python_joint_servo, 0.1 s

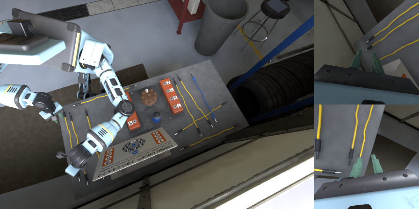R joints 130 4 -105 107 -99 77 38, 429 49 85, 27 0 -96, 88 -40 24, 28. L joints 104 48 -51 79 -100 86 -80, 658 342 206, 40 -29 -87, -87 18 -46, 29. Torso joints 380. Base. Camera 509 682 1071, -34 -3 -94, -25 97 6
right.servo_j([2.277, 0.074, -1.827, 1.870, -1.719, 1.340, 0.667])
right.gripper.move(0.028)
left.servo_j([1.815, 0.845, -0.886, 1.372, -1.753, 1.499, -1.399])
left.gripper.move(0.029)
torso.move(0.380)
base.move(0.000, 0.000, 0.000)

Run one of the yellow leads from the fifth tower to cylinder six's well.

right.servo_j([2.232, 0.019, -1.788, 1.726, -1.578, 1.395, 0.728])
left.servo_j([1.847, 0.759, -1.027, 1.337, -1.926, 1.529, -1.568])
